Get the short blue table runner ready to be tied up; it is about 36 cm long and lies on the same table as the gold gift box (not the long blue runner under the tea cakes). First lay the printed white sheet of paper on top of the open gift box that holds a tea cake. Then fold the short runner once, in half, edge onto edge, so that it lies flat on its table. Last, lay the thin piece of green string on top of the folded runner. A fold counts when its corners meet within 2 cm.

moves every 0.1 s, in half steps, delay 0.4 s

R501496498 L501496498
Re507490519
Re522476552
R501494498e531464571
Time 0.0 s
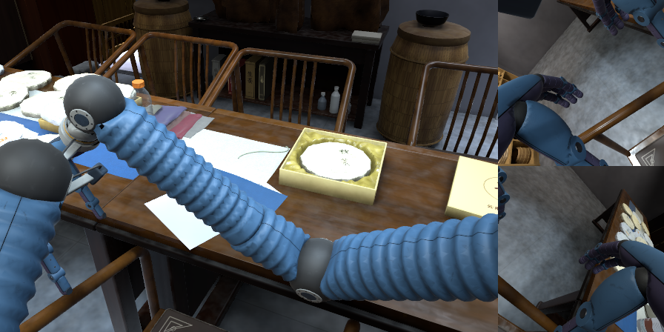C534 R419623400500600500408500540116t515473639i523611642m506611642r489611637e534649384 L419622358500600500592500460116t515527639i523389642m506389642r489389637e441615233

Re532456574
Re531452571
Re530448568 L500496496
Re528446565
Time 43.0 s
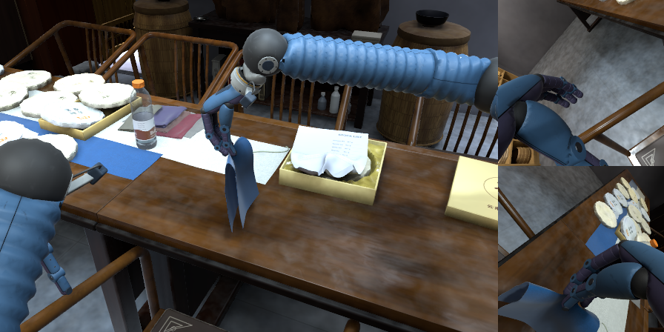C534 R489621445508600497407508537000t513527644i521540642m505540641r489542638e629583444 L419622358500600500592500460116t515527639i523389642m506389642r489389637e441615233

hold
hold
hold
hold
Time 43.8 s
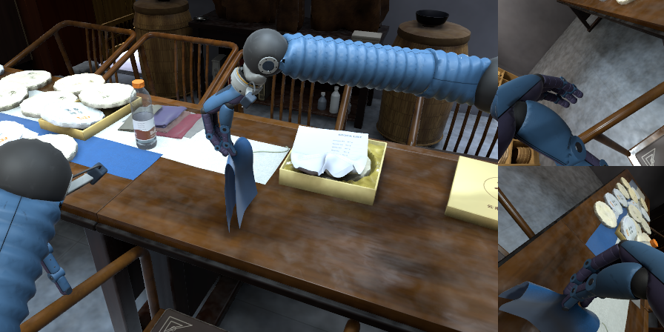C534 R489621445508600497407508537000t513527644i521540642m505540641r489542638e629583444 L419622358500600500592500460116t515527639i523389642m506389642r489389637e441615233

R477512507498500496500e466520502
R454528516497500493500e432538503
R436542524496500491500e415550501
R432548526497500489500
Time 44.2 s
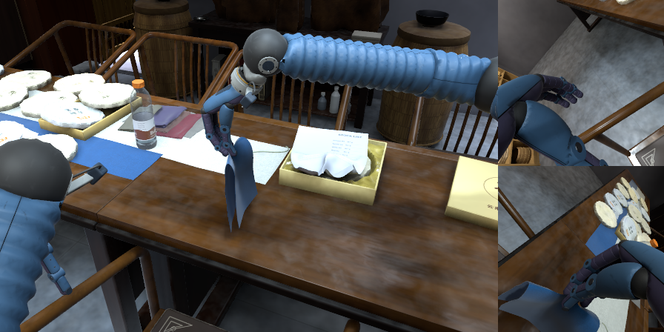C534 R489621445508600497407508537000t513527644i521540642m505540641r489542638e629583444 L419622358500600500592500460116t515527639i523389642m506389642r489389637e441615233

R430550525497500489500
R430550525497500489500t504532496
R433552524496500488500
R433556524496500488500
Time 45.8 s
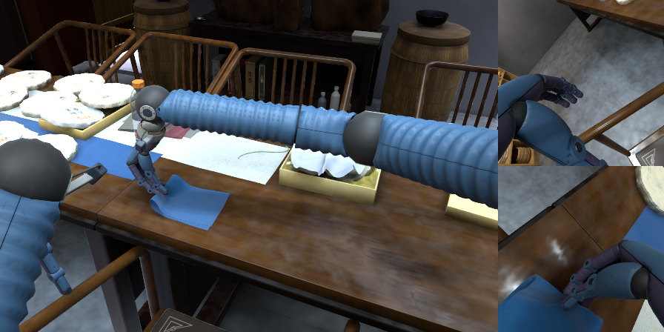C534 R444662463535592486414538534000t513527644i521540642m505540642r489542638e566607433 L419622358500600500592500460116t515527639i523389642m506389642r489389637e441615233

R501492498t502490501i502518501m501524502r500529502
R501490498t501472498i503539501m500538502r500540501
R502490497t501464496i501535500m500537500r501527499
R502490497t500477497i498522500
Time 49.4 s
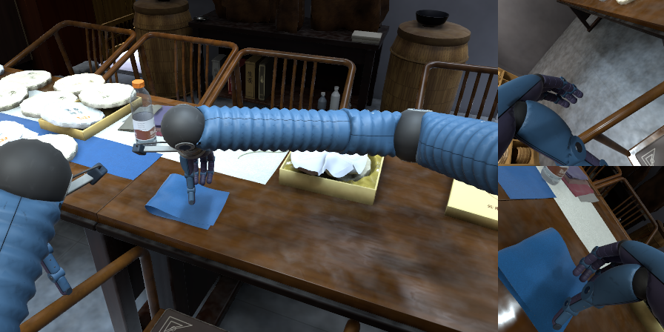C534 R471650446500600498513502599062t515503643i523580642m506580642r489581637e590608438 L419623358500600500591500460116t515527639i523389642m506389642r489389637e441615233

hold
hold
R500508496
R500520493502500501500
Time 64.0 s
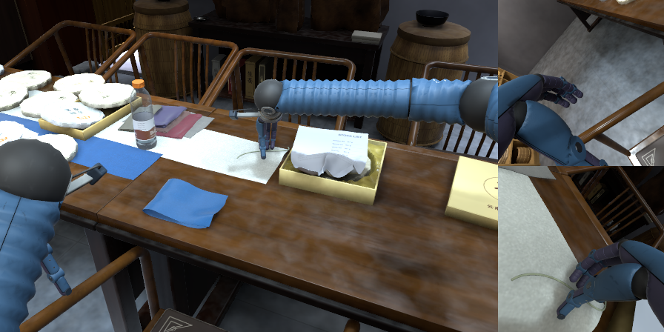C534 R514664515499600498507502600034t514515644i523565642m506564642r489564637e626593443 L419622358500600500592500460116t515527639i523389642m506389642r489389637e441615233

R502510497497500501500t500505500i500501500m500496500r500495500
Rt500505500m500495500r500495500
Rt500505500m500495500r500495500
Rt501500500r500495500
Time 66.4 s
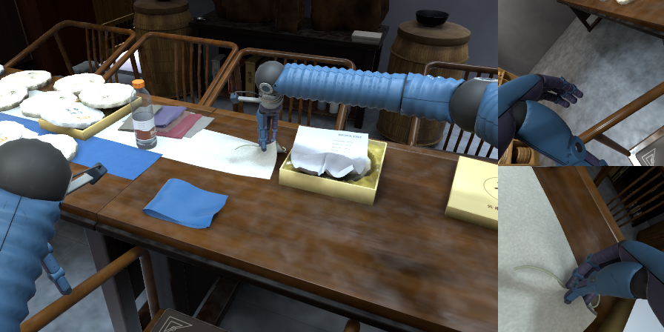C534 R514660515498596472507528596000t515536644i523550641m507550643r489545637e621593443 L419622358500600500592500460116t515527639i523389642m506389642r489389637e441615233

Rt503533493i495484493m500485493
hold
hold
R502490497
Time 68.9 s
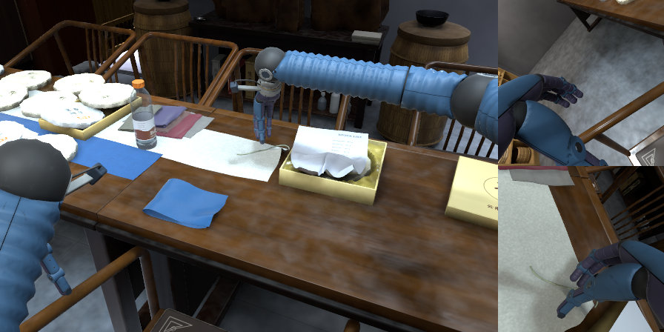C534 R511652514501597476491524597039t515515644i523569642m506570642r489570637e622591444 L419622358500600500592500460116t515527639i523389642m506389642r489389637e441615232

R495502492515484502500
R497498493
hold
hold
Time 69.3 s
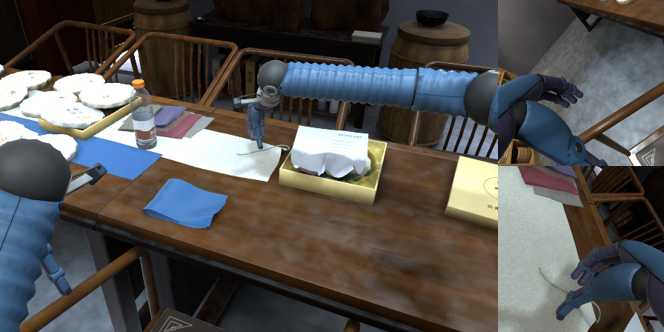C534 R509654512501600494474506596043t515513644i523572642m506572642r489573637e628589443 L419622358500600500592500460116t515527639i523389642m506389642r489389637e441615232

hold
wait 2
R504496498
R506496499
hold
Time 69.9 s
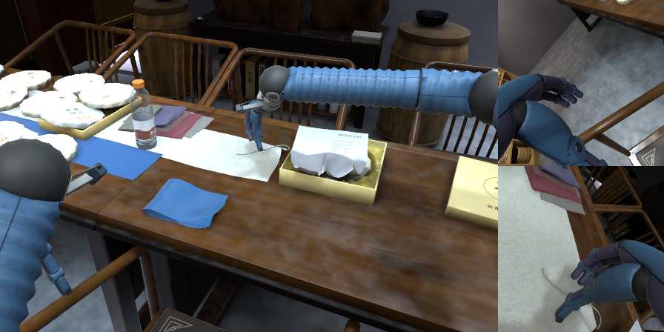C534 R508655512501600498469502595046t515511644i523572642m506572642r489573637e630589443 L419622358500600500592500460116t515527639i523389642m506389642r489389637e441615233

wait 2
R498512499502494501500
R496530502502490501500
R497534501502492501500
R498526499e488512500
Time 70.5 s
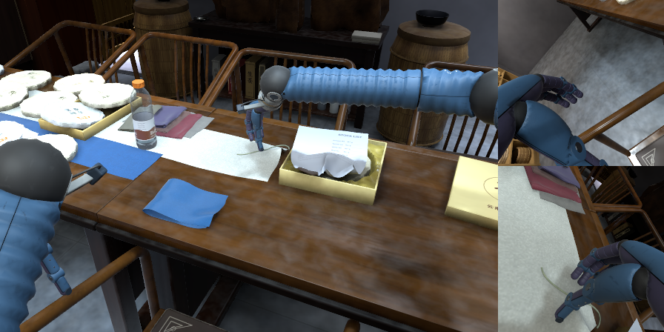C534 R509655512501600498469502595046t515511644i523572642m506572642r489573637e631588443 L419622358500600500592500460116t515527639i523389642m506389642r489389637e441615233

R501518498
R501510498
R501504498
hold
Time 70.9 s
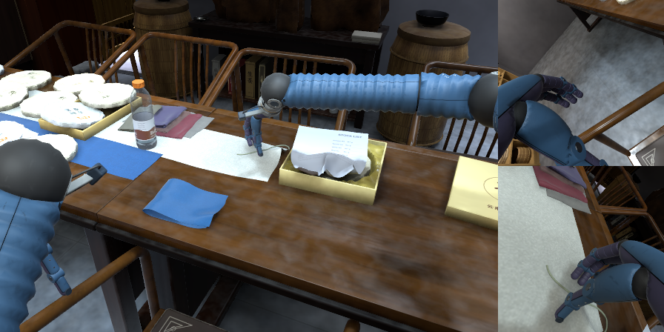C534 R508660513500600499464501593046t515511644i523572642m506572642r489573637e630590442 L419622358500600500592500460116t515527639i523389642m506389642r489389637e441615233

hold
hold
R500504496
R500506496
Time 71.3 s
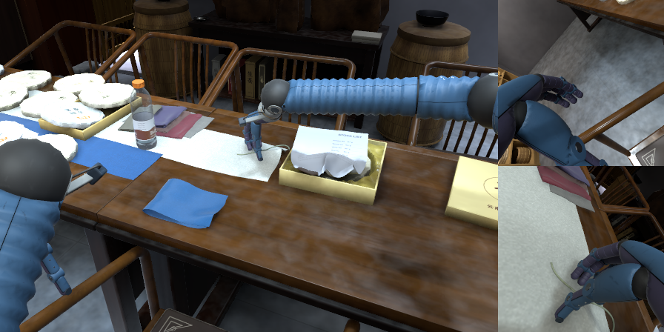C534 R508664513500600499464501593046t515510644i523572642m506572642r489573637e630590443 L419622358500600500592500460116t515527639i523389642m506389642r489389637e441615233

R502508497t500501500
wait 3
R500508496501498498500
R500510496499498497500
R502510497498500499500
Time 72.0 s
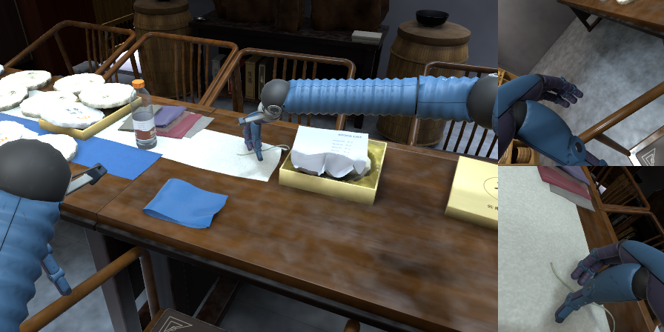C534 R508664513500600499464501593046t515510644i523572642m506572642r489573637e630591442 L419622358500600500592500460116t515527639i523389642m506389642r489389637e441615233

Ri500501501
hold
Rm500501501 L501496498
hold
hold
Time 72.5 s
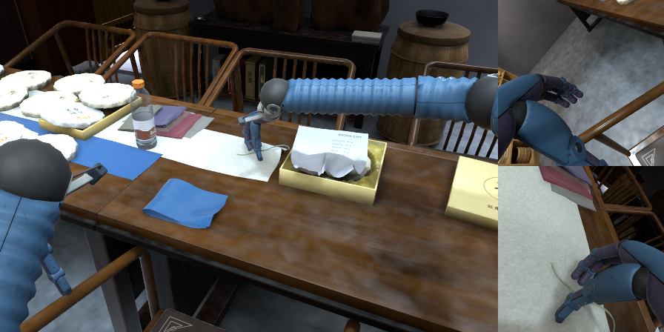C534 R508664513501600498463502593046t515510644i523572641m506572642r489573637e629591443 L419622358500600500592500460116t515527639i523389642m506389642r489389637e441615233

R502510497t500504500i500498500m500497500r500497500
R501510498t500505500i500496500m500495500r500495500
Rr500495500
R501508498t500505500i500496500m500496500r500495500
R501510498498500499500t501500500i500497501m500496501r500495500
R500510500t500499500i500497501m500496501r500495500
Ri500497501m500496501r500495500
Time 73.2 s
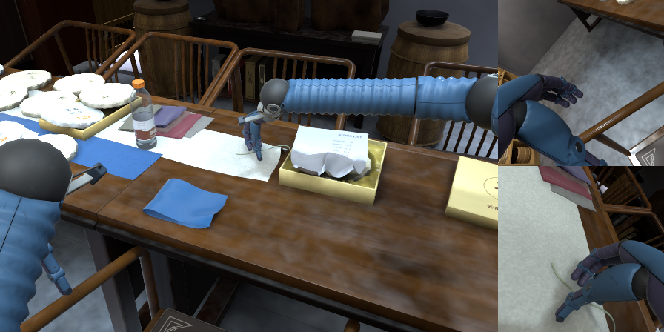C534 R508664513500600498463502593042t515512644i523569642m506569642r489569637e629591443 L419622358500600500592500460116t515527639i523389642m506389642r489389637e441615233

R501510498499500497500i500496500m500495500r500495500
Ri500496500m500495500r500495500
R502510497498500499500t501500500i500496500m500495500r500495500
R502510497m500495500r500495500
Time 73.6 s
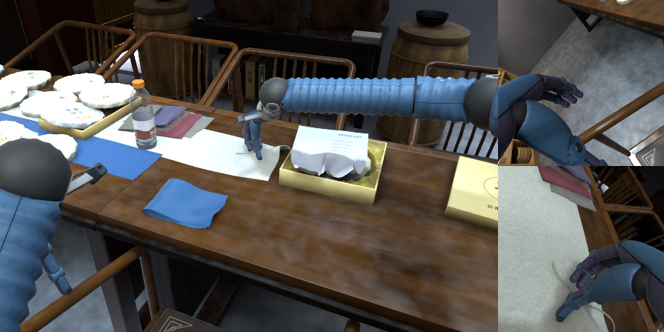C534 R507664514500600497463503593038t514511644i523565642m506564642r489563637e628592443 L419622358500600500592500460116t515527639i523389642m506389642r489389637e441615233

R501510498498500499500i500497501m500495500r500495500
Ri500497501r500495500
R502512497i500497501m500495500r500495500
R502512497497500498500i500502500m500495500r500495500
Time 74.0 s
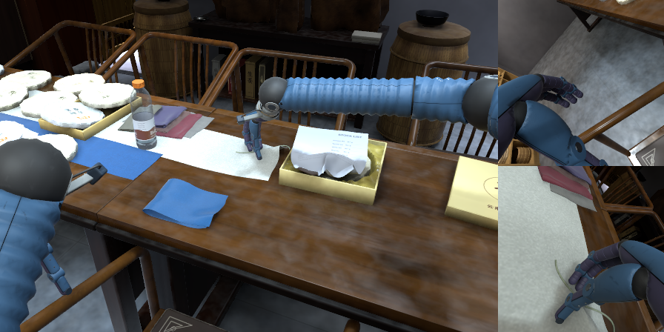C534 R507664515501600497463503593035t515509644i523561641m506559642r489557637e628592443 L419622358500600500592500460116t515527639i523389642m506389642r489389637e441615233

R502512497t500501500m500495500r500495500
R502512497m500495500r500495500
R501510498t500507501i500499500m500499500r500503500
Rt500520502i499493498m500497498r500505500
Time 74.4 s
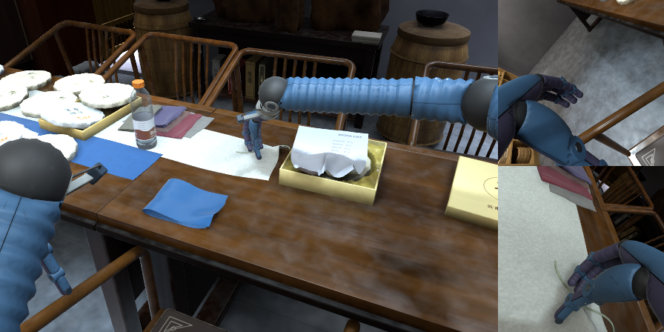C534 R507664515501600496463504593032t515509644i523558642m506554642r489550638e627592443 L419622358500600500592500460116t515527639i523389642m506389642r489389637e441615233

Rt501533501i498487496m499494497
Rt502535500i498486495m499493497r500501500
Rt502533499i499489496m500493498r500497500
Rt502528497i499490497m500491498r500493500
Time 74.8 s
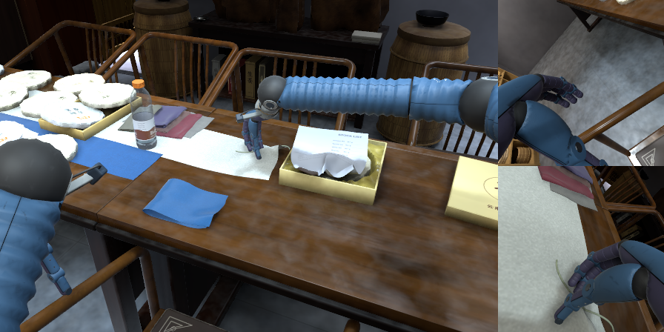C534 R507664516502600495463505593029t515509644i522557640m506551641r489548637e626593443 L419622358500600500592500460116t515527639i523389642m506389642r489389637e441615233

R501512498t502527497i499489497m500490498r500492500
Rt502528497i498488497m499490498r500494500
Rt503530497i498488496m499490498
Rt503531496i497488495m499490497
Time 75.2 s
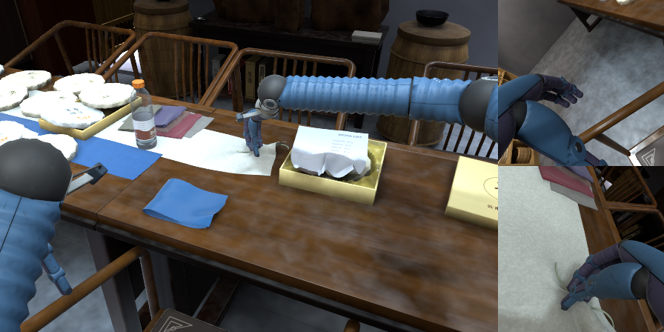C534 R507664515502600494463506593003t514527645i521546637m506545639r489549638e626593443 L419622358500600500592500460116t515527639i523389642m506389642r489389637e441615233

Ri498488495
Rt503532496i498487494
Rt503533497i498487494
Rt503533496
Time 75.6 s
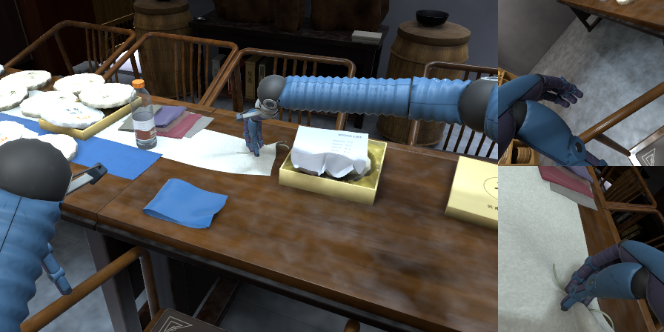C534 R507664515502600494463506593002t514526645i522544639m505542640r489543638e626593443 L419622358500600500592500460116t515527639i523389642m506389642r489389637e441615233

Rt503534496
Ri496487494m501491496
hold
R501498498498500499500
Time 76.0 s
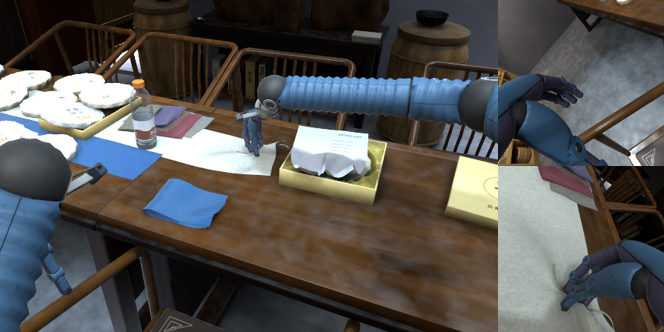C534 R507664516502600495463506593001t514526644i524543640m504541641r489542638e626593443 L419622358500600500592500460116t515527639i523389642m506389642r489389637e441615233

R501504498492500497500
R501504498485502493500t502534496
R500498500478502491500
R499492502472500488500
R499488502466500486500
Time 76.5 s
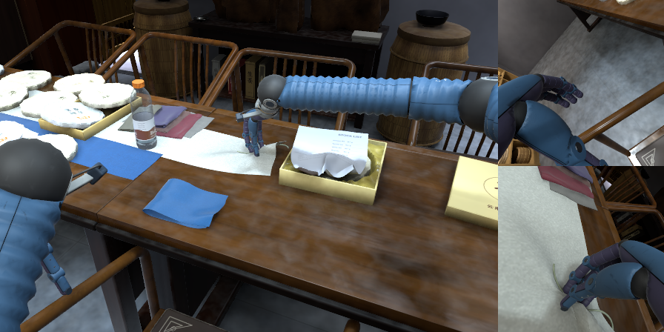C534 R507664516502600494463506593001t515526644i524542641m506542641r489542638e626593443 L419622358500600500592500460116t515527639i523389642m506389642r489389637e441615233

R499486502464500487500
R498484503465500488500
R500484504466500486500t502534495i494487493
R501486503466500486500
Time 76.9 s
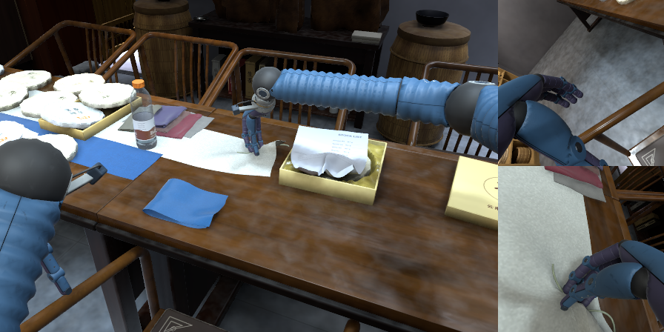C534 R507663516509597479465523591000t515527645i524542641m506542642r489542638e618595443 L419622358500600500592500460116t515527639i523389642m506389642r489389637e441615233

R499488502471500486500i496486492
R500490500476500490500i500484492
R501490498484498492500
R504492498493498496500m499489494
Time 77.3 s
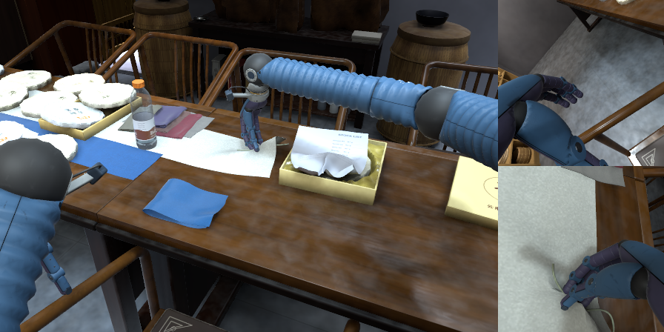C534 R507661516518587454469549581000t514527645i523543641m506542642r489543638e602598443 L419622358500600500592500460116t515527639i523389642m506389642r489389637e441615233

R503494495
hold
hold
hold
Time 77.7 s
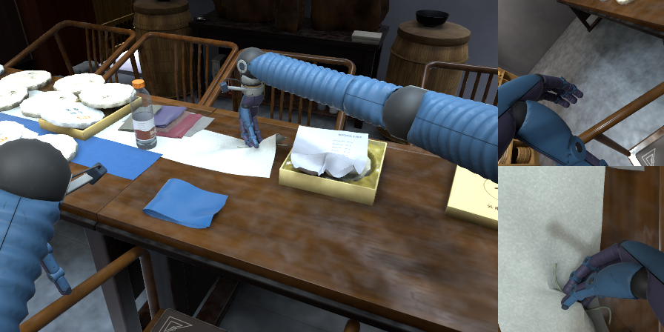C534 R507659516524575438473566570000t515528644i524543641m506543643r489543638e585597441 L419622358500600500592500460116t515527639i523389642m506389642r489389637e441615233

R505498496511502502500
R506498494520502506500
R509498494529500511500
R506496490534500514500
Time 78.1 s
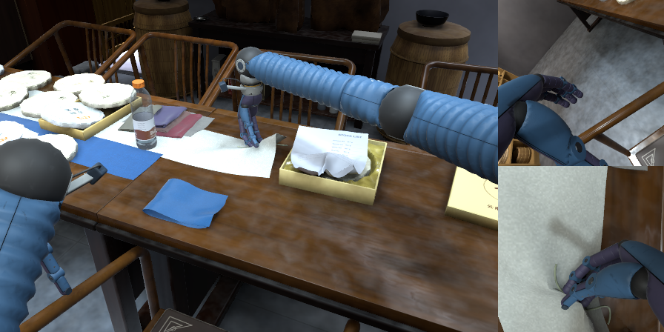C534 R507659516525574438473567569000t515528644i524543641m504543643r489543638e584597441 L419622358500600500592500460116t515527639i523389642m506389642r489389637e441615233

R506498490535502515500
R505498489535502515500
R505500489535500515500
R505500489535500515500i494485492e566484501
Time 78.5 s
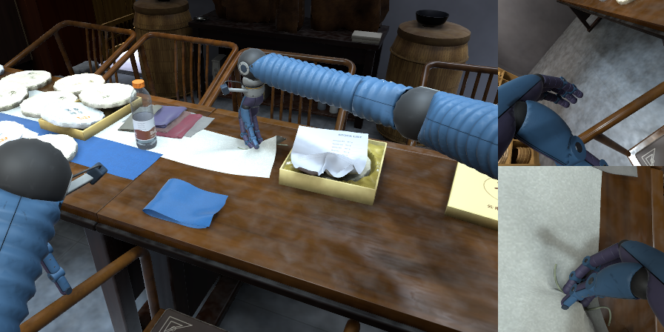C534 R507660516521582448471557577000t515528644i524543641m504543643r489543638e595598442 L419622358500600500592500460116t515527639i523389642m506389642r489389637e441615233

R505502489534500514500
R504506490532500513500
R503506492524500510500t502534495i492487493
R503504492515500507500
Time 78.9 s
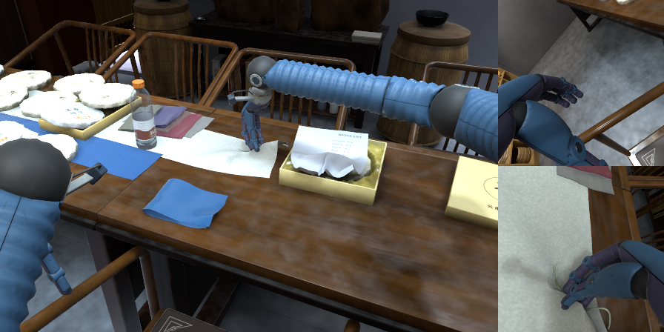C534 R507661515512595471466532589000t515528644i524543641m504543643r489543638e614596443 L419622358500600500592500460116t515527639i523389642m506389642r489389637e441615233

R501500494507500504500i494485492
Ri498482491
Ri501482491
hold
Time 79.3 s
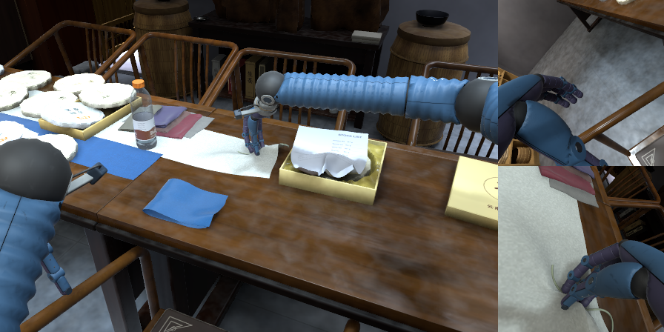C534 R507663515504600492465509593000t514528644i525543641m504543643r489543638e625593443 L419622358500600500592500460116t515527639i523389642m506389642r489389637e441615233

Ri495484491
hold
R500498496t502526498i496490494m501495496r500504500
R500498496502500501500t500504501i497508499m502512499r500517501
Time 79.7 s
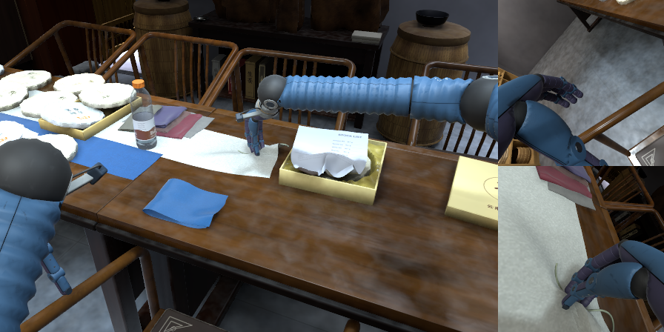C534 R507663515502600495465505593000t515529644i523544642m504543643r489543638e627592443 L419622358500600500591500460116t515527639i523389642m506389642r489389637e441615233

R501498494t501483500i499527501m502531502r500528500
R503498495t501476499i500530500m501524499r500529499
R501498494502500501500t501472498i500524501
Rt500483498m500511499
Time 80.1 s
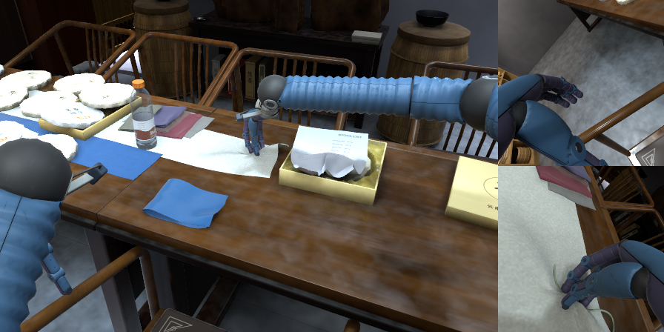C534 R507663515502600495465505593000t514529644i526543642m504543643r489543638e627592443 L419622358500600500592500460116t515527639i523389642m506389642r489389637e441615233

R500496496t500496499i499505500m500510499
R503496495t500503500m500505500
R503498495502500501500i499503500
Rm500498500
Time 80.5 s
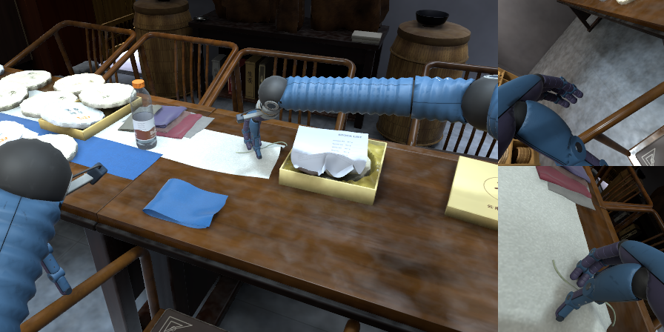C534 R507663515501600496465504594047t515509644i524572642m506570642r489575638e628592443 L419622358500600500592500460116t515527639i523389642m506389642r489389637e441615233

R502498497503500499500m500498500
R502500497i500501501
R501500494t499500500
R503500495502500501500i501500500
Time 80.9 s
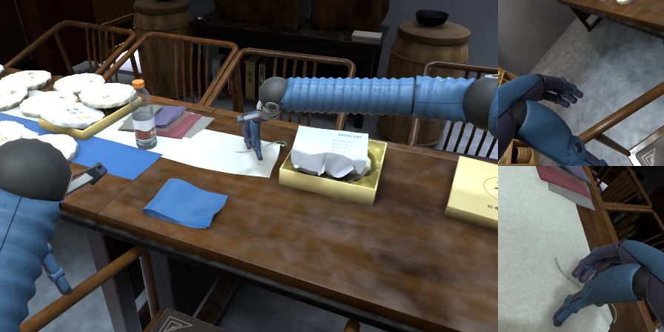C534 R507664514501600497465503594055t515507644i523576642m506578642r489577637e628591443 L419622358500600500592500460116t515527639i523389642m506389642r489389637e441615233

R503502495i501499500
hold
R501500494i500499500
R501500494502500501500i500499500
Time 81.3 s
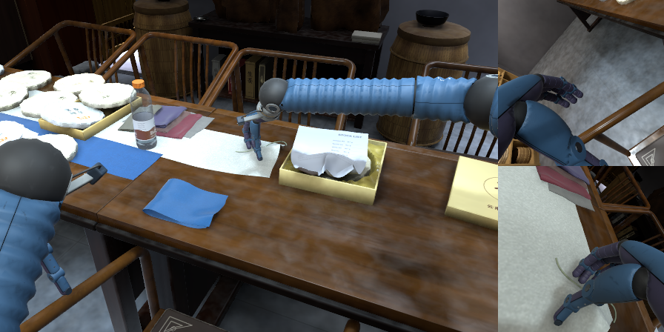C534 R508664514501600498465502594054t515507644i522578642m506576642r489577637e629591443 L419622358500600500592500460116t515527639i523389642m506389642r489389637e441615233

Rt500499500
Ri500499500
hold
hold
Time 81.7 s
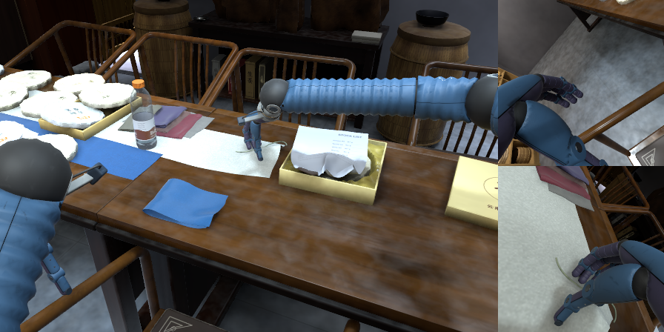C534 R508664513501600499465501594054t514507644i523577642m506576642r489577637e629591443 L419622358500600500592500460116t515527639i523389642m506389642r489389637e441615233

R501488503
R504484509503498499500t501499500
R504486517
R504490519502498501500t500501500
R501492513t500501500
hold
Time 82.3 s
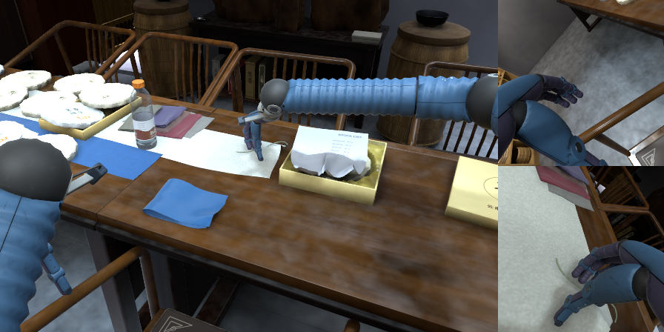C534 R508663514500600499465501594054t514506644i523576642m506576642r489577637e629591443 L419622358500600500592500460116t515527639i523389642m506389642r489389637e441615233

hold
hold
R501504498
R501512498
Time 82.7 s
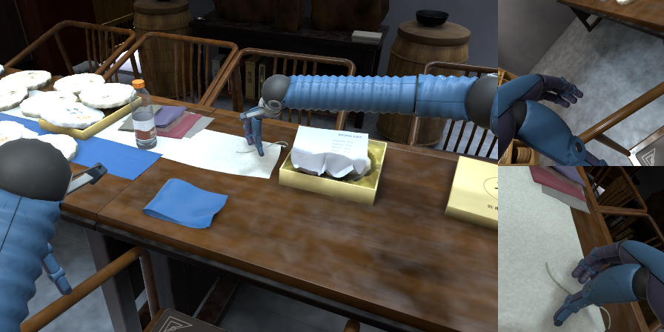C534 R508662518500600500464500593054t515507644i523576642m506576642r489577637e629591443 L419622358500600500592500460116t515527639i523389642m506389642r489389637e441615233

hold
R501500498
hold
hold
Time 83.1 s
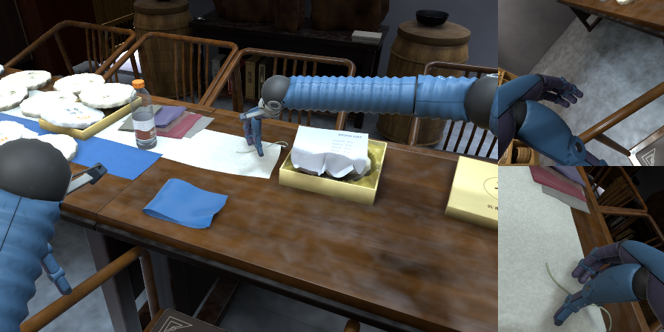C534 R508663518500600500463500593054t515507644i523576642m506576642r489577637e629591443 L419622358500600500592500460116t515527639i523389642m506389642r489389637e441615233

hold
R502502497
R502506497
hold
R502508497
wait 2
R501508498500500500500
R501508498498500499500
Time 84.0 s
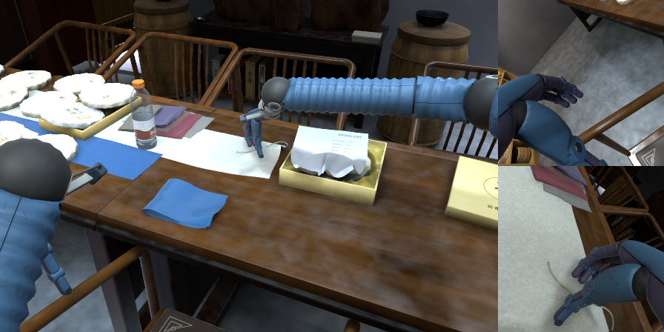C534 R508664518500600500463500593054t515507644i523576642m506576642r489577637e628592443 L419622358500600500592500460116t515527639i523389642m506389642r489389637e441615233

R502508497497500498500i500501500
hold
hold
R502510497
Ri499501501m499501501
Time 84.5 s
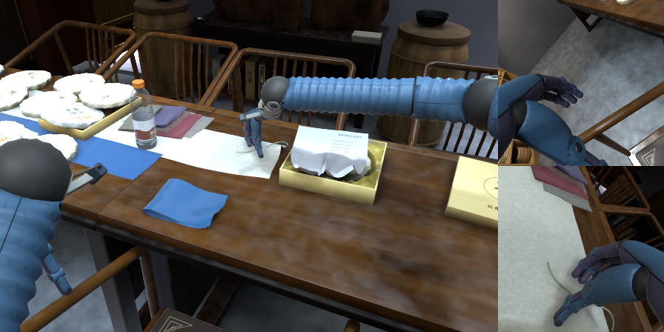C534 R508664518500600498463502593054t515506644i523575642m506576642r489577637e628592443 L419622358500600500592500460116t515527639i523389642m506389642r489389637e441615233

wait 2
Rt500504501i500498501m500497501r500497500
R501510498t500505501i500496501m500496501r500495500
R500510500497500498500m500495500
R501510498i500495500m500495500r500495500
R501510498t500505500i500495500m500495500r500495500
R501510498497500498500m500495500r500495500
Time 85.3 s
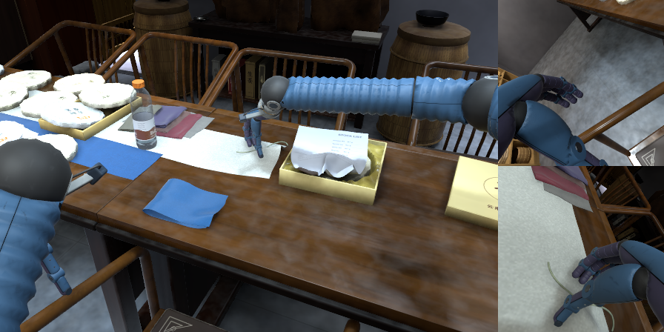C534 R508664518500600498463502593054t515506644i523575642m506575642r489577637e628592443 L419622358500600500592500460116t515527639i523389642m506389642r489389637e441615233

R501508498495500497500t500505500i500496500m500496500r500495500
R500508500t500505500i500497500m500496500r500495500
R500510500t500505501i500497501m500496501r500495500
R501508498497500498500t500505500i500498501m500496501r500495500
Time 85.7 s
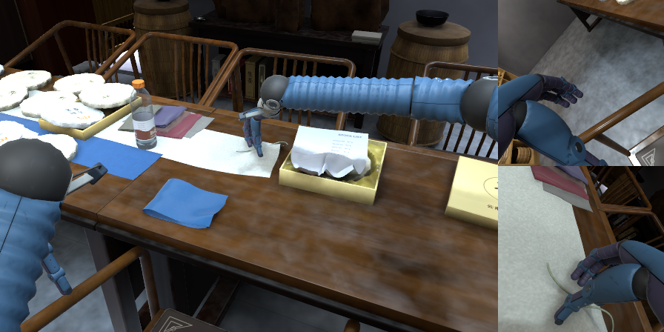C534 R508664519500600498463502593046t515508644i523570642m506569642r489570637e627593443 L419622358500600500592500460116t515527639i523389642m506389642r489389637e441615233

R501508498t500505500i500498501m500496501r500495500
R500510500497500498500t500505500i500497501m500496500r500495500
R500508500t500505500i501497501m500496500r500495500
R501508498497500498500t500505500i501497501m500496500r500495500
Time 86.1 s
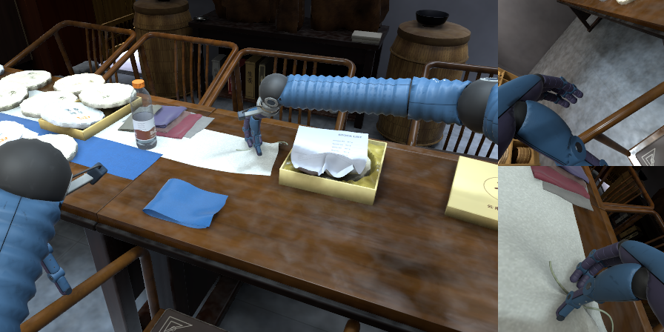C534 R508664520501600496463504593037t515513644i523565641m506564641r489563637e625593443 L419622358500600500592500460116t515527639i523389642m506389642r489389637e441615233

R501510498497500498500t500505500i500497501m500496501r500495500
R498510499497500498500t500505500i500497501m500496501r500495500
R498510499497500498500t500505500i500497501m500496501r500495500
Rt500505500i500497501m500496500r500495500
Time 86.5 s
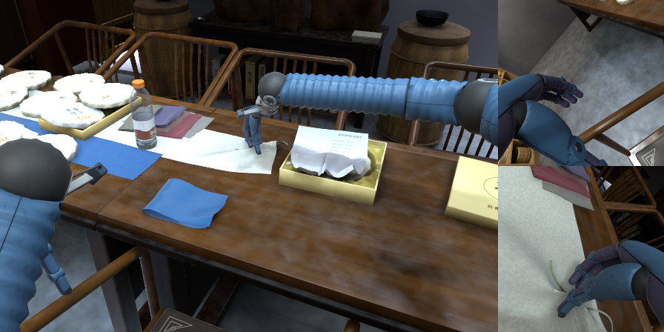C534 R507664520502600494463506593027t515518644i523560641m506560642r489557637e624594443 L419622358500600500592500460116t515527639i523389642m506389642r489389637e441615233

R501508498497500498500t500505500i500497501m500496500r500495500
R500508500t500505500i500498501m500496501r500495500
Rt500505500i500497501m500496501r500495500
Ri501498501m501496500r500496500
